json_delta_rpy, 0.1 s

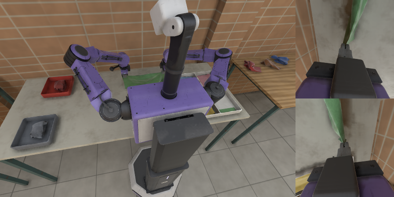R 554 -175 940, 31 -1 -95, 95 -2 31, 2. L 565 149 944, 31 -1 -95, -95 3 -31, 2. Base. Camera -306 190 1667, 63 -17 -76, -23 -97 3

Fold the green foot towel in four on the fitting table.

{"right": {"grip": 0.00}, "left": {"grip": 0.00}}
